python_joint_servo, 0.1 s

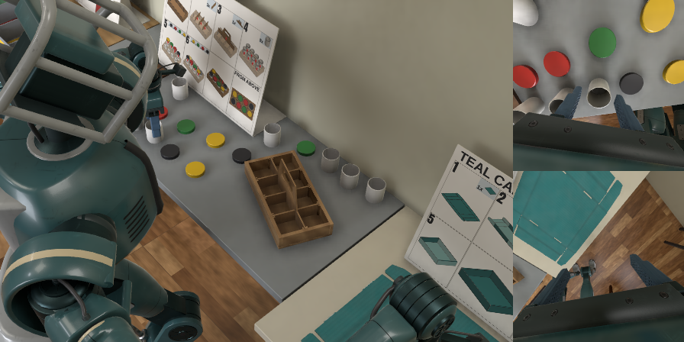R joints 95 54 -75 84 -89 109 -150, 500 -344 263, 0 0 -100, 0 -100 0, 110. L joints -60 28 62 137 63 -101 3, 111 463 51, -1 0 -100, 24 -97 0, 60. Torso joints 358. Base. Camera 269 -727 1124, 6 68 -73, 100 -8 1
right.servo_j([1.653, 0.951, -1.313, 1.470, -1.554, 1.899, -2.612])
right.gripper.move(0.110)
left.servo_j([-1.052, 0.486, 1.081, 2.395, 1.098, -1.760, 0.055])
left.gripper.move(0.060)
torso.move(0.358)
base.move(0.000, 0.000, 0.000)

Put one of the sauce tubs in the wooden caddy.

left.servo_j([-1.053, 0.482, 1.073, 2.393, 1.090, -1.752, 0.051])
